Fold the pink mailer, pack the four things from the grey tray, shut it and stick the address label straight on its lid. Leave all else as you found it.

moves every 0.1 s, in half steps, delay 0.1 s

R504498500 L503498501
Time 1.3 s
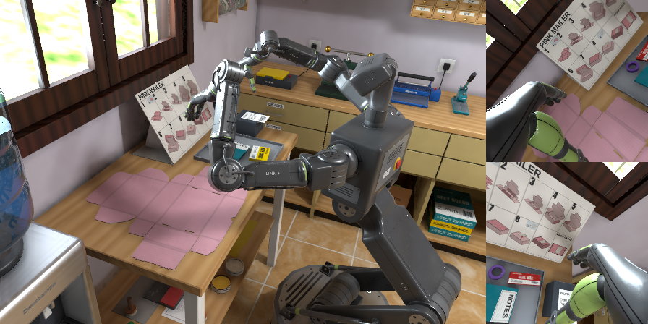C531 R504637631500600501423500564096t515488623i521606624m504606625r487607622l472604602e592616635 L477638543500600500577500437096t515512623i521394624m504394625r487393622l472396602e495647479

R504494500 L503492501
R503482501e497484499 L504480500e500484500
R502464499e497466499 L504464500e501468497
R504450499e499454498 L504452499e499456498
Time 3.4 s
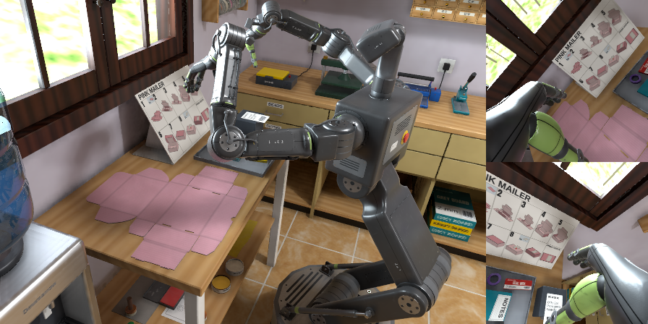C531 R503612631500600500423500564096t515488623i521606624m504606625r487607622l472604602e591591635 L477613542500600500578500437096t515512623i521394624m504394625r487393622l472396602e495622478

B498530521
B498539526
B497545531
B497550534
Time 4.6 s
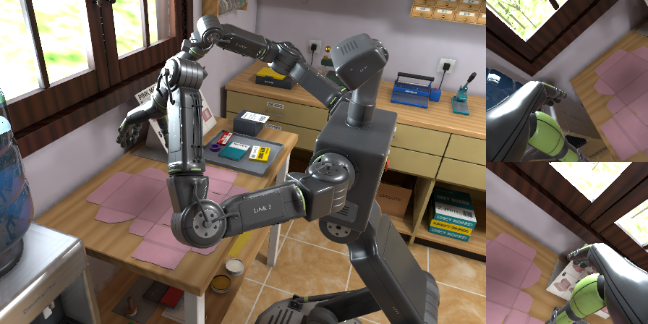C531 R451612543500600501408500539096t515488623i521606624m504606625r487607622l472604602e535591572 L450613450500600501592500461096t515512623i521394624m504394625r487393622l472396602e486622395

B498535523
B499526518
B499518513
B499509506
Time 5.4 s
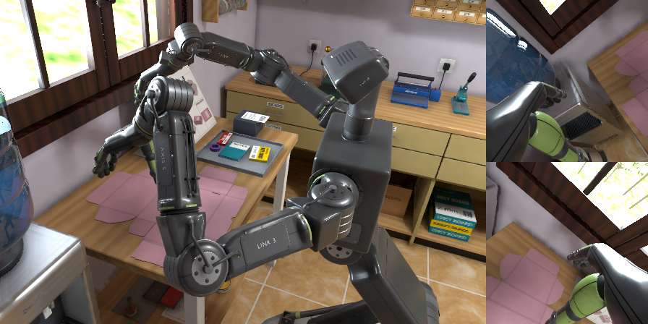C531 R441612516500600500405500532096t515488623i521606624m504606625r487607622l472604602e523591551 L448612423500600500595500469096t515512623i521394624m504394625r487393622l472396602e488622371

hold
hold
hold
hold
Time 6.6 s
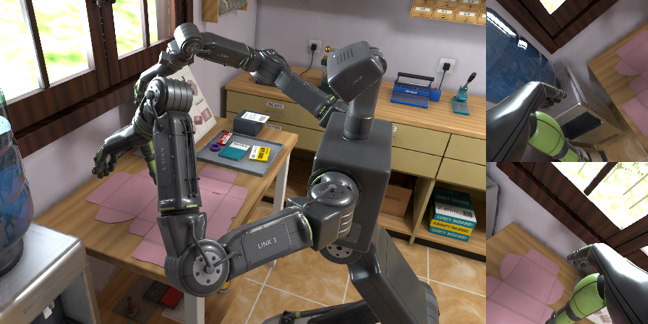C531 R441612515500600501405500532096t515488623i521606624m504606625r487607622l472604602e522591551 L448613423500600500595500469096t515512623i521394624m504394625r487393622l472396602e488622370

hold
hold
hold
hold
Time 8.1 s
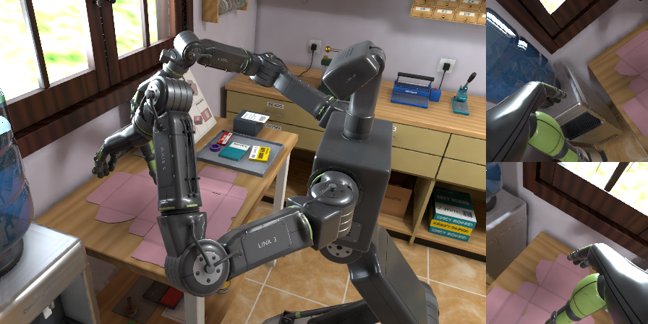C531 R442618500502595469404510526096t515488623i521606624m504606625r487607622l472604602e522596555 L448613423500600500595500469096t515512623i521394624m504394625r487393622l472396602e488622370

R527496417423502486500e502534525
R529482418416506477500e503538527
R534470425409510469500e503542528
R534454438403512463500e506544532
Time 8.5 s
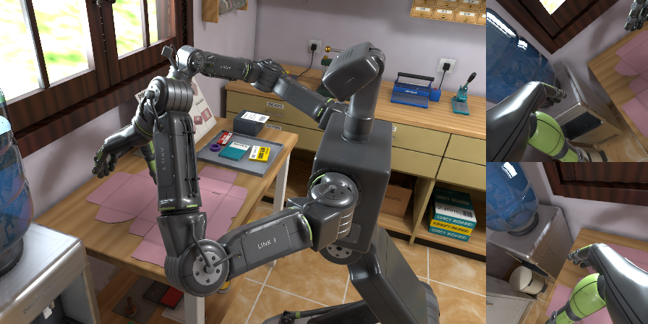C531 R447617481510564424407533516096t515488623i521606624m504606625r487607622l472604602e523603560 L448613423500600500595500469096t515512623i521394624m504394625r487393622l472396602e488622370

R530444456398516454500e509550533
R520434478397520444500e510550530
R510434505396522436500e515552533
R497442528395522428500e517552530
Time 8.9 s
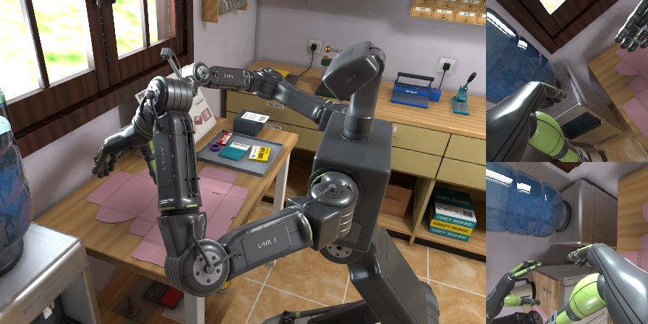C531 R452603469508493401425565489096t515488623i521606624m504606625r487607622l472604602e525612567 L448613423500600500595500469096t515512623i521394624m504394625r487393622l472396602e488622370

R484458552395522421500
R471482571397524414500
R464508586400526409500
R462538593406526407500
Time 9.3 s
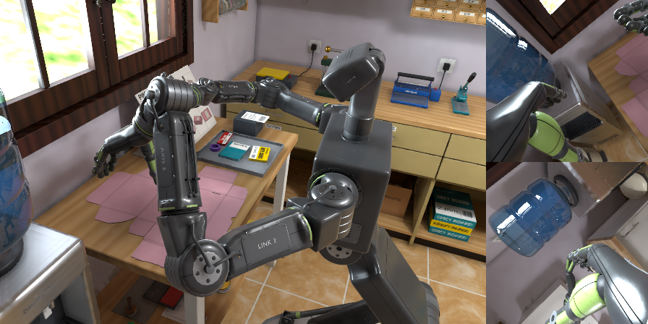C531 R447591480467432434462573443096t515488623i521606624m504606625r487607622l472604602e529623574 L448613423500600500595500469096t515512623i521394624m504394625r487393622l472396602e488622370

R465570592409526406500
R476598586414526407500e529546522
R490622577421526409500
R508636567428528410500
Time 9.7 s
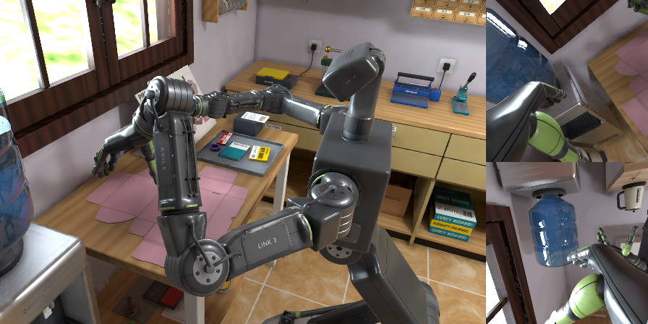C531 R437606502414450492487537408096t515488623i521606624m504606625r487607622l472604602e535632580 L448613423500600500595500469096t515512623i521394624m504394625r487393622l472396602e488622370

R527640556435530412500
R544640542442528416500
R557634531450528422500
R568624521458526425500
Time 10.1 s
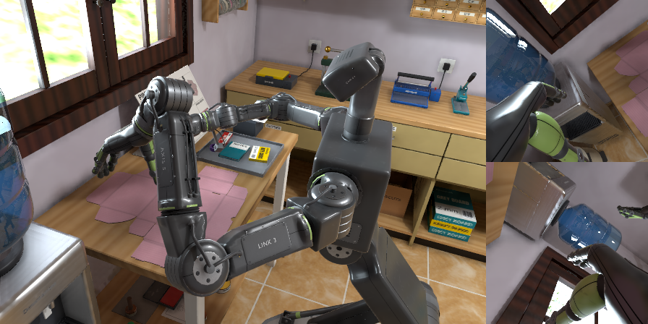C531 R442644516406525522476496403096t515488623i521606624m504606625r487607622l472604602e544641585 L448613423500600500595500469096t515512623i521394624m504394625r487393622l472396602e488622370

R575608515465524434500e524520509
R575592511471522440500
R571574505478518448500
R565560504483516457500
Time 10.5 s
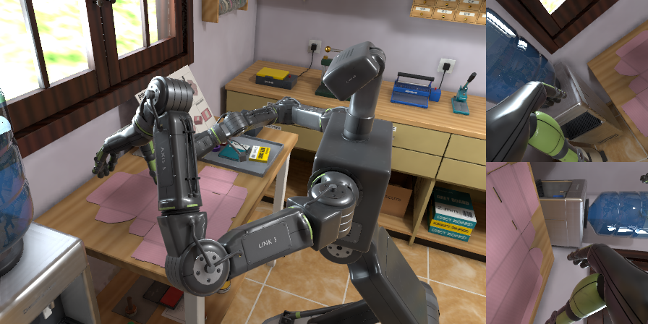C531 R457666519430567525457489410096t515488623i521606624m504606625r487607622l472604602e548644586 L448613423500600500595500469096t515512623i521394624m504394625r487393622l472396602e488622370

R556544502489512466500
R542530501492508475500
R525516500495506485500e504510499
R513506500
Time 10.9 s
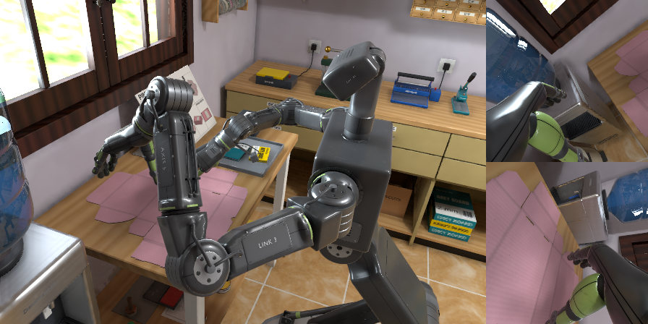C531 R470677520452585523447493415096t515488623i521606624m504606625r487607622l472604602e551645588 L448613423500600500595500469096t515512623i521394624m504394625r487393622l472396602e488622370

R504500501
hold
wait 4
R503496501
R504494501
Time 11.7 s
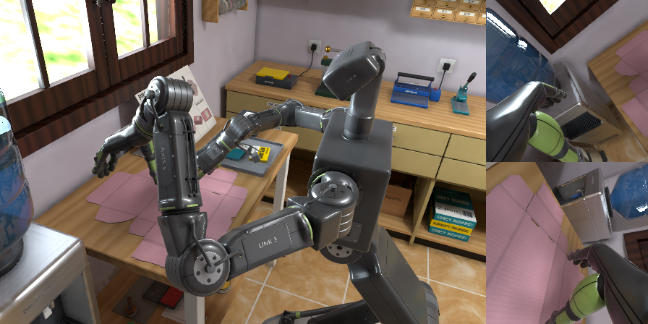C531 R471679520455586523446494416096t515488623i521606624m504606625r487607622l472604602e551646587 L448613423500600500595500469096t515512623i521394624m504394625r487393622l472396602e488622370

hold
R502498499
hold
hold
R503498501 Li499500500m500510500r500504501
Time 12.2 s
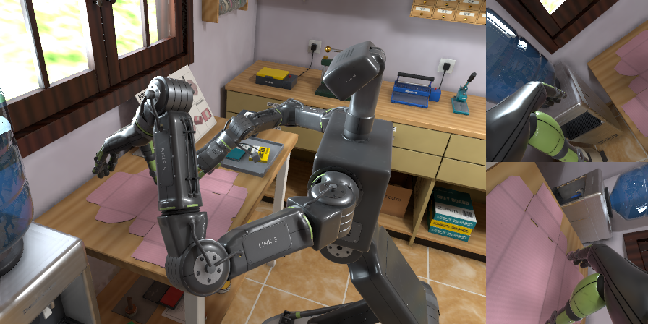C531 R471678520455586523446494416096t515488623i521606624m504606625r487607622l472604602e551646587 L448613423500600500595500469096t515512623i521394624m504394625r487393622l472396602e488622370

Li497500500m500534493r500524499l501512505
Li495500500m501554471r501557481l505543504
Li495500500m502547457r502558455l507562480
Lm502525463r503536451l505548456
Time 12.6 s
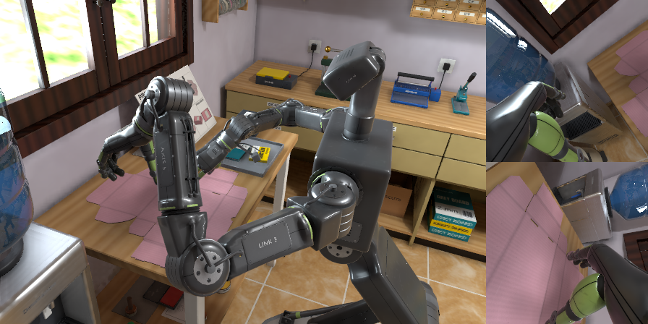C531 R471678520455586523446494416096t515488623i521606624m504606625r487607622l472604602e551646587 L448613423500600500595500469079t515512623i517395624m505442606r488440611l475428609e488622370

Lm501507481r501510470l502519460
Lm500502493l501501477
Lm500500495r500500498l501500495
Rt500502501i500498501m500498500r500498500l500498501 Lt500498501i500504501r500499495l500500496
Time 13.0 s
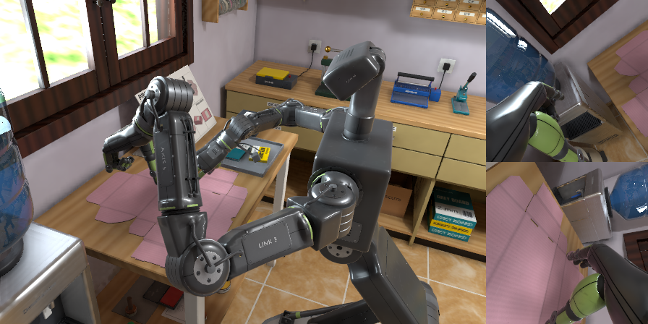C531 R471678520455586523446494416096t515488623i521606624m504606625r487607622l472604602e551646587 L448613423500600500595500469072t515512623i515395624m506456578r490461571l479461562e488622370

R503508501t500511501i500488501m500488500r500488500l500491505 L498506511t500488502i500517499
R503522501m500488500r500488500 L492518526t500488501i500517497l500499498e500500500
R502540499t500512500i500489500m500488500r500489500l501493503 L484534547t500488501i500514491e503492497
R500550500500500500500t500506501i500499500m500499500l501495502 L477548563i501512484e499488503
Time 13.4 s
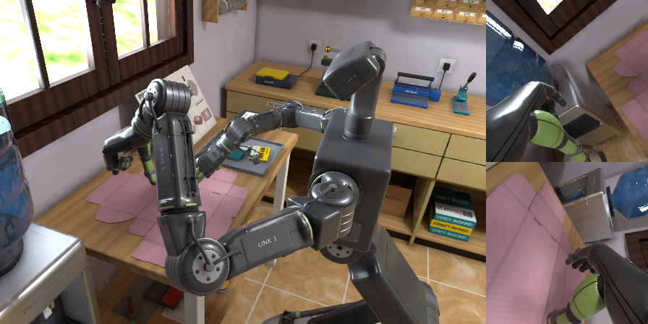C531 R471682520455586523446494416081t515499624i521594625m504595625r488595622l472596607e552647587 L446616427500600500595500469053t515502625i515413622m506456575r490460566l478461560e488622370

R500552500t500502500i500499500m500499500r500499500 L474556568i501509487e489500516
R501544502t500508500i500496500m500498500r500498500l499500500 L472558568t500499497i501503493
R504544501t501521499i500489500m500493500 L470562567t500495493i500501499
R503532501502500499500t499500500i500499500m500499500r500499500 L468558568501498502500t500490485
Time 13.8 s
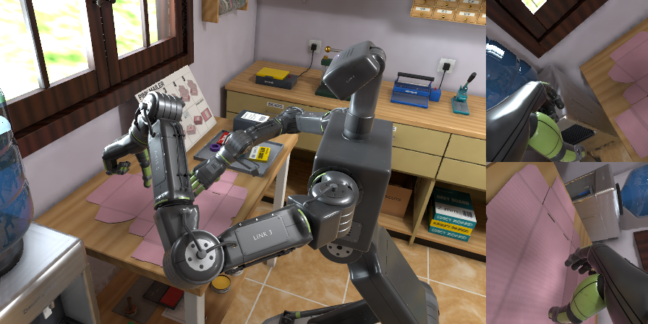C531 R471693520455586523446494416068t515507625i521589626m504591625r488591622l473590609e553652586 L440628441500600500595500469042t515496624i516423608m506456575r490460566l479461560e486622373

R502524499t500493500i500502500m500499500r500499500 L468560568500498500500t500489484i500501500
R504518499 L469564565t500492494i500503499
R503514501 L470564561499500498500t499504504i500500499
R503510501 L471564558499500496500t501499497i500499500e483520544
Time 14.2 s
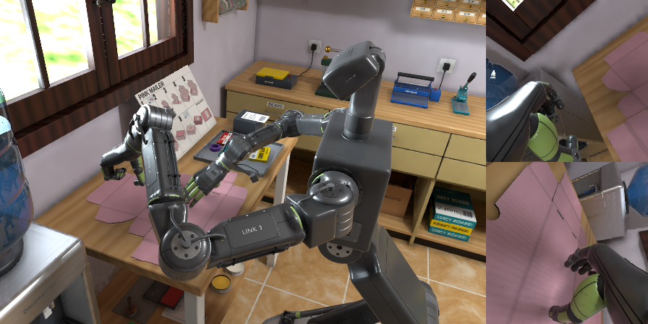C531 R471698520456586524446495416069t515505625i521589626m504589625r488590622l473590609e554655585 L433642455501600499595499470028t516483610i516425607m506456575r490460566l479461560e481628383

R502506499 L471564558499500496500t500495497i501505499m500500498r500500499l500500499
L469564559499500496500t501486495i502512497m500500497r500500497l500500497
L467566558499500496500t499503499i499499500m500501500r500500499l501500500e488534559
L468568555499500496500t500504498i499494502r500500501
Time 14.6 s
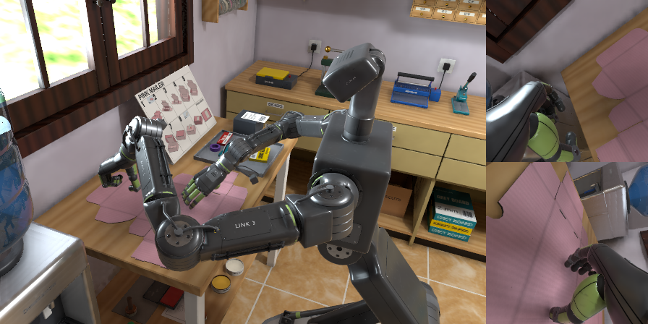C531 R471699520456586524446495416070t514504625i521589626m504589625r488590622l473590609e554657585 L426657468505600498595494470018t516477608i518432605m506456572r490460564l478461558e477633394

L475558544499500496500i499492502m500500502l500500502
L481544532
L489522518
hold
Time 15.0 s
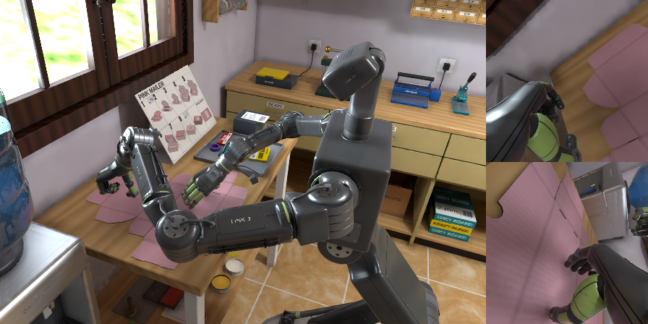C531 R471699520456586524446496416070t514504625i521589626m504589625r488590622l473590609e554656585 L420668477508600497595492470028t516483607i516424608m506456574r490460566l478461560e475638405

L500498500
Ri500501500
Rt502500500
R503502501
hold
R503504501
R503506501
Ri500499500
Rt503500500
hold
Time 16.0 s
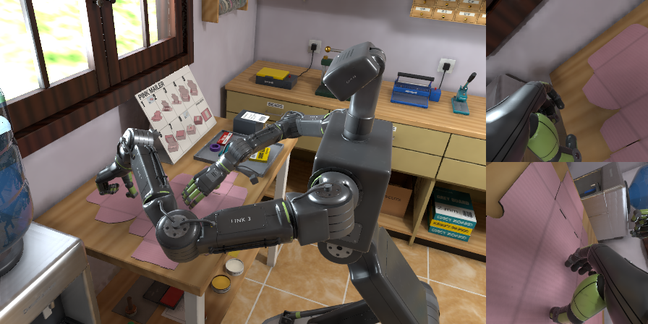C531 R471699520455586524446496416070t514504624i520590625m504589625r488590622l472590609e554656585 L420669477507600497595492470028t516483607i516423608m506456574r490460566l478461560e475639406

Ri501499500
hold
R504506499t504500500 L499504503499498498500
R506506494 L492514507499494498500
R513506487 L486528509500492500500
R519506481 L480538511500488500500
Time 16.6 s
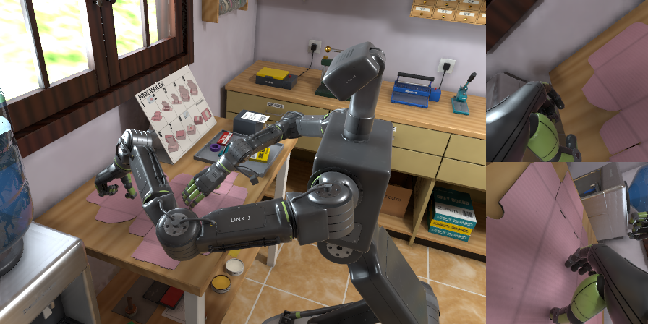C531 R471700519455586524446495416071t514503624i520589625m504589625r488590622l472590609e554657585 L418671478508600497596491472028t516483607i516423608m506456574r490460566l478461560e475639407

R521504476t505501500i502500500 L479544513500486500500
R521504474 L475546515500486500500
R519506475t506502501 L473546515500486500500
R521506474 L473546515500486500500
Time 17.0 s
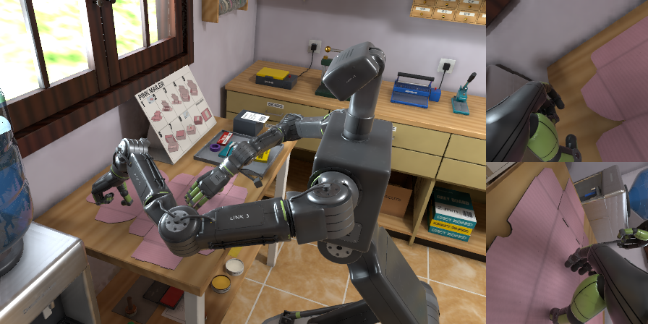C531 R475699515455586524446495416071t514503624i520589625m504589625r488590622l472590609e554658584 L413681481509600498598490482029t516483607i516423608m506456574r490460566l478461560e475642414

R523506475 L475546513500486500500
R523506473 L475544513500486500500
R521506474t507503500i502501500 L478536510501488502500
R521506474 L484526508501492502500
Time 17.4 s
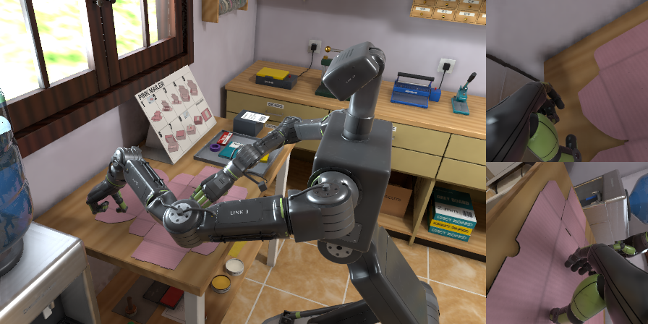C531 R478699510455586524446495416071t514503624i521589625m504589625r488590622l472590609e553661582 L407691484510599499599489492029t516483607i516423608m506456574r490460566l478461560e476645423

R520506477t507504500 L492516503500494500500
R514506480t507503501 L498504501
R510506486t508503501
hold
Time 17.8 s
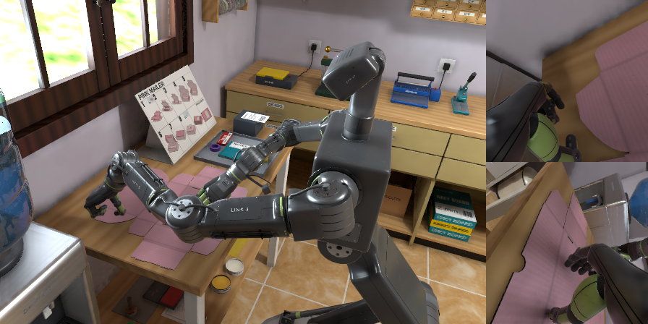C531 R481699507455586524446495416070t514504624i521589625m504589625r488590622l472590609e552663580 L405695485511599499599489496029t516483607i516423608m506456574r490460566l478461560e477645427

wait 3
Rt509504500
L503496497
hold
L503496497
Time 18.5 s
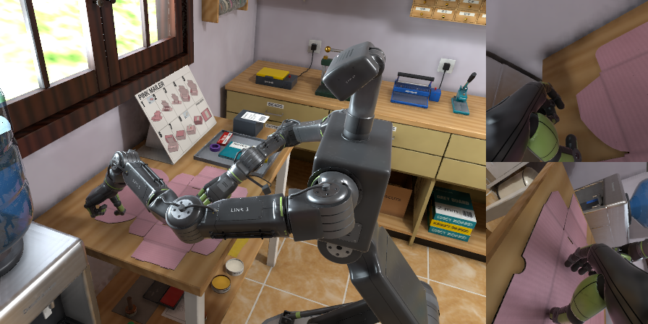C531 R481699507455586525446496416070t514504624i521589625m504589625r488590622l472590609e552663580 L405694485510599499599490496029t516483607i516423608m506456574r490460566l478461560e477645427

hold
Rt509504501i502501501
R505504496
R504500499
R502496499
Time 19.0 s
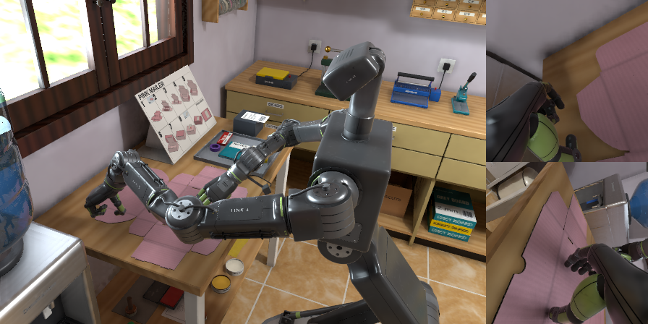C531 R481699507455586524446496416070t515505625i521589626m504589625r488590622l472590609e552663580 L405694485510599499599490496029t516483607i516423608m506456574r490460566l478461560e477645427

R502490499t504503500i500501500m500499500
R500488500t499508500i498498500m500498500
Rt496498499i498499499m500501500
Rt496495499m500501500
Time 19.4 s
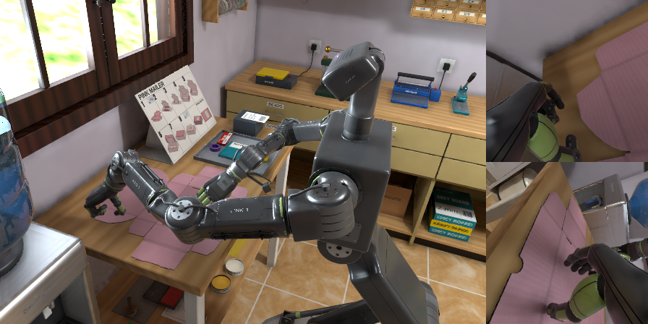C531 R481698507456586524446496416065t519509625i522590626m504588625r488590622l472590609e552662581 L405694485510599499599490496029t516483607i516423608m506456574r490460566l478461560e477645427

hold
hold
B502500500
B510500500
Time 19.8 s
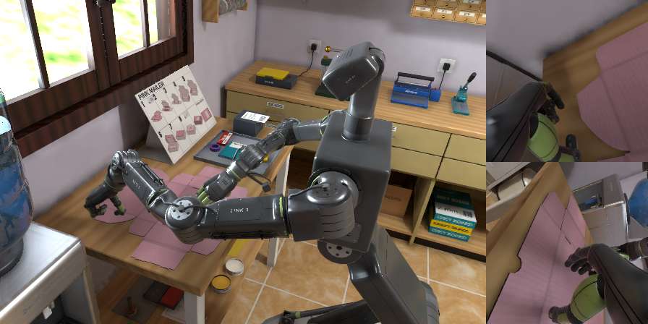C531 R480698507456586524446495416070t515504624i521589625m504589625r488590622l472590609e552662581 L405694485510599499599490496029t516483607i516423608m506456574r490460566l478461560e477645427

B522500500
B530500500
B528500500
B518500500
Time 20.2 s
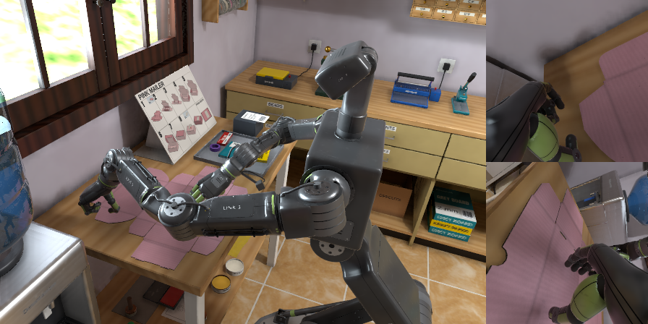C531 R474697509455586524446495416070t515504624i521589625m504589625r488590622l472590609e544662583 L398694487510599499599490496029t516483607i516423608m506456574r490460566l478461560e470645430

hold
hold
hold
hold
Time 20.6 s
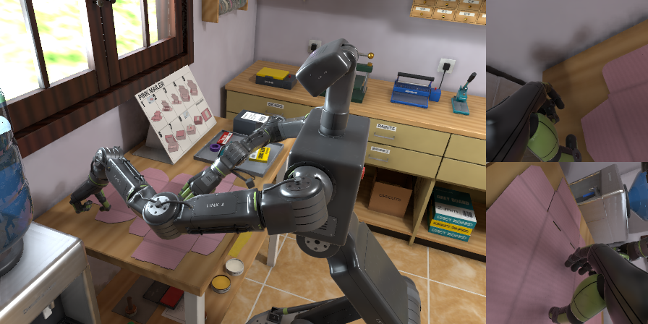C531 R469698511455586524446495416070t515504624i521589625m504589625r488590622l472590609e540662585 L394694489510599499599490496029t516483607i516423608m506456574r490460566l478461560e465645430

hold
L496504501500500500500
hold
hold
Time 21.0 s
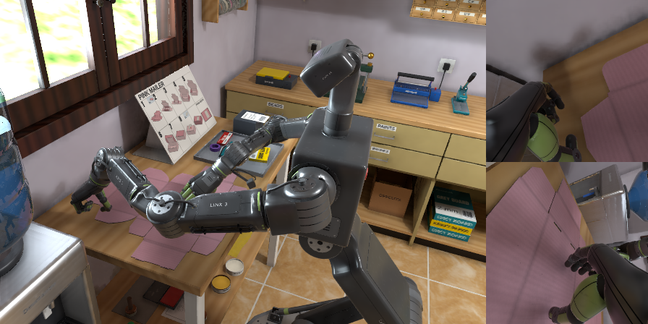C531 R468698511456586524446495416070t515504624i521589625m504589625r488590622l472590609e540662585 L393694489510599499599490496029t516483607i516423608m506456574r490460566l478461560e465645431

hold
L503498501
R500500500 L503504509
R498502501 L505508521
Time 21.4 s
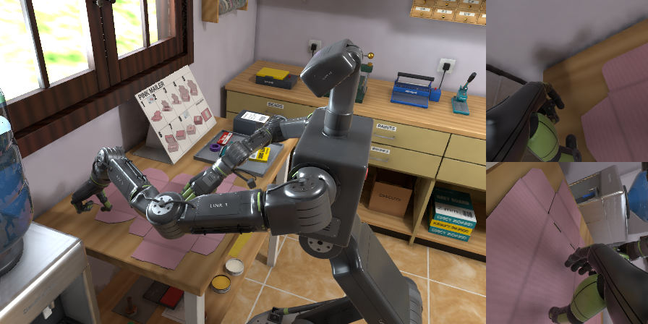C531 R469698511455586524446495416070t515504624i521589625m504589625r488590622l472590609e540662585 L394694489510599499599490496029t516483607i516423608m506456574r490460566l478461560e465645431

R500502500 L509514533
R502504499 L511518539
R502504499 L510518537
R500504500 L508516531
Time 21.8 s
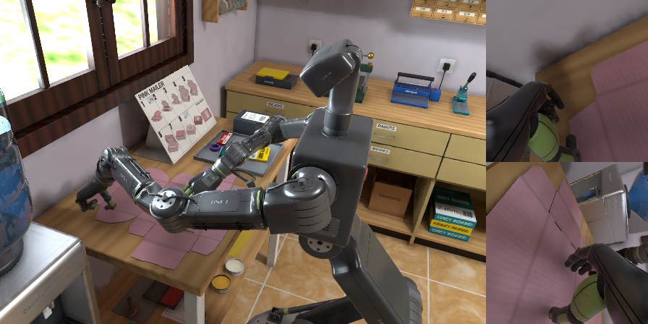C531 R469699511456586524446495416070t515504624i521589625m504589625r488590622l472590609e540662585 L395698496510599499599490495029t516483607i516423608m506456574r490460566l478461560e467646437

R500504500 L504514520
R500506500 L503512508
R498506501 L503512501
R499506503 L501510502
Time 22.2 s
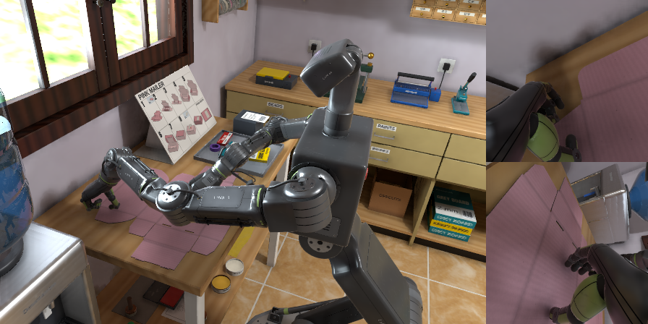C531 R468699511455586524446495416070t514504624i521589625m504589625r488590622l472590609e541662584 L396701500510599499599490496029t516483607i516423608m506456574r490460566l478461560e468646443

Rt501501501 L499510503
Rt502501501 L501508502
R499506503t502501501 L501504502
Ri501500501 L500502500
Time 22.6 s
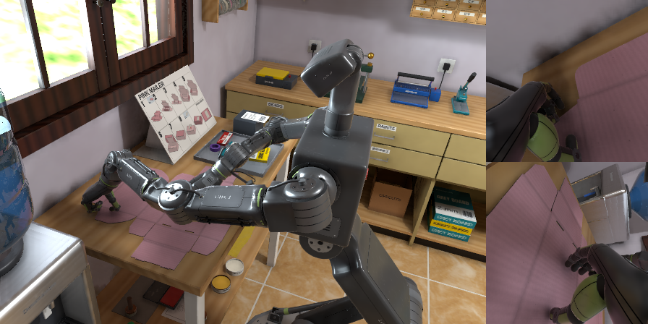C531 R468699511456586524446495416070t514504624i521589625m504589625r488590622l472590609e540662584 L396704501510599499599490496029t516483607i516423608m506456574r490460566l478461560e469647445

Rt503502501
hold
Rt503502500
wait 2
Rt503502500i501501499
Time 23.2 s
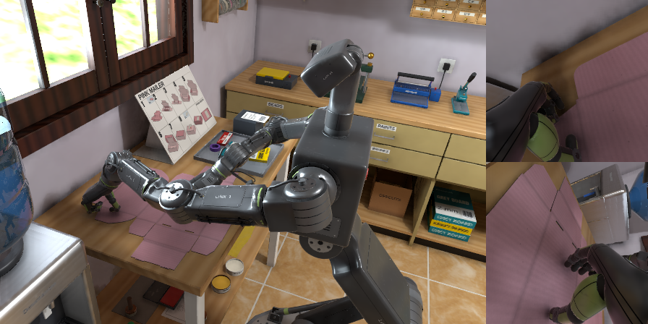C531 R468699511455586524446495416070t514504624i521589626m504589625r488590622l472590609e540662584 L395704501510599499599490495029t516483607i516423608m506456574r490460566l478461560e469647446

Rt504502500 L504500499
L506500498
L508500497
Rt504503500 L508500499
L506498500
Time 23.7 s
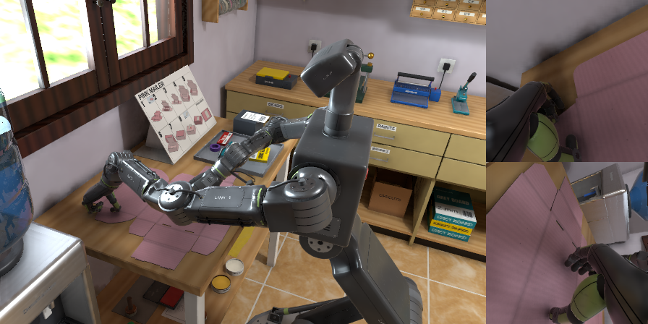C531 R468699511455586524446496416071t514504624i521590625m504589625r488590622l472590609e540662584 L396704501510600499599490495029t516483607i516423607m506456574r490460566l478461560e469647445

L506498498
Rt504503501i500499501 L507498496
L507498496
L508498497
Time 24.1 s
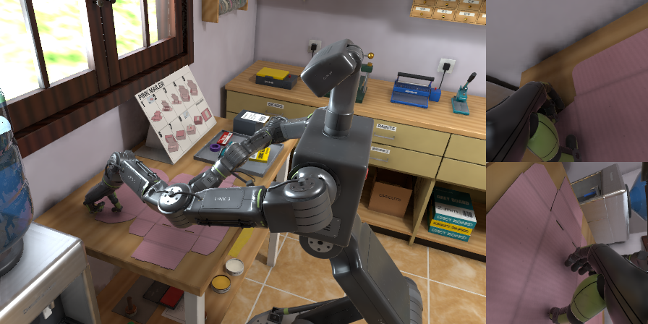C531 R468699511455586524446495416071t514504624i521590625m504589625r488590622l472590609e540662584 L397704501510600499599490495029t516483607i516423607m506456574r490460566l478461560e469648443

L506500500
Rt505504501 L506500498i499502500
R501508502500502500500
Li500503500
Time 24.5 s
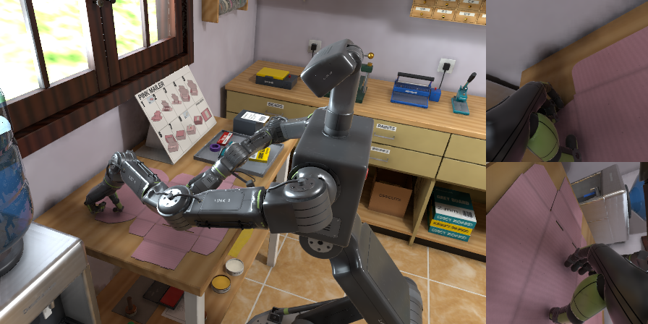C531 R468699511455586524446495416071t514504624i521589626m504589625r488590622l472590609e540662584 L398704501510600499599490495029t516483607i516422608m506456574r490460566l478461560e469649442

Ri499500499
Rt505504500 Li500504500
hold
L504500499i500505500
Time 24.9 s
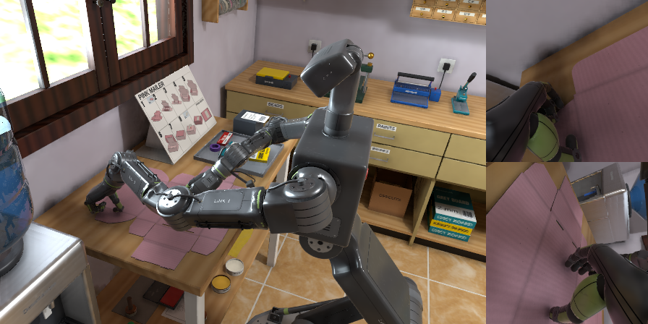C531 R468699511456586525445496416070t514504625i520589625m504589625r488590622l472590609e540662584 L398704501510600499599490495029t516483607i516422608m506456574r490460566l478461560e469649442

Ri501500500 L506498498
L506494498i500505499
L506492498
Ri500500501 L504490501
Rt505503500 L504490501i501506499
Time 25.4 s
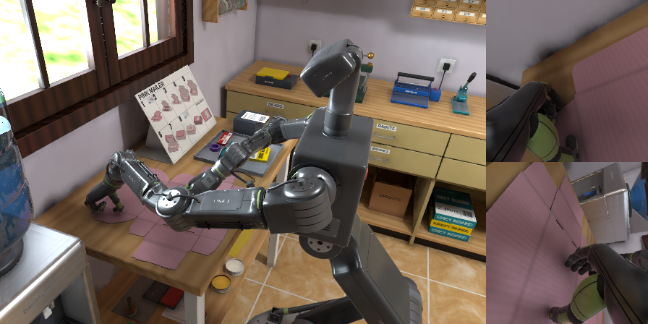C531 R468699511456586525445496416070t515504624i521589625m504589625r488590622l472590609e540662584 L399703501510599499599490496029t516483607i516422608m506456574r490460566l478461560e469649441

L506490500i501506498
L506488500
Rt505504500 L504488501
L502486499i500502499
